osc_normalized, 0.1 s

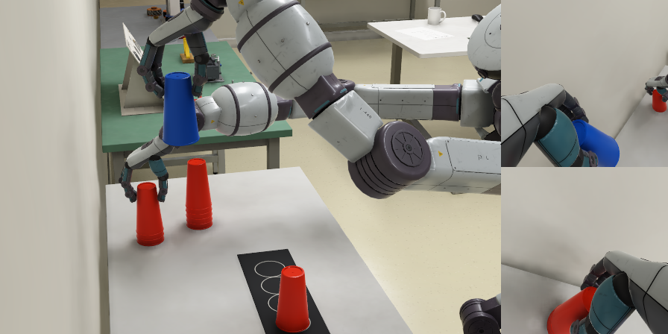R 1083 -71 141, 0 0 -100, 100 -3 0, 55, tips 21 17 154, 30 93 155, 5 93 155. L 909 301 558, 0 0 -100, -99 14 0, 51, tips 21 -20 153, 30 -91 154, 6 -91 154. Base. Camera 657 1653 964, 7 -92 -39, -100 -7 -2

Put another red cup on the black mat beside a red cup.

[0.000, 0.000, 0.000, 0.000, 0.000, 0.000, 0.18, 0.000, -0.041, 0.000, 0.000, 0.015, 0.000, 0.000, 0.006, 0.001, 0.000, 0.000, 0.000, 0.000, 0.000, 0.000, 0.40, 0.000, 0.000, 0.000, 0.000, 0.000, 0.000, 0.000, 0.000, 0.000, 0.000, 0.000, 0.000]
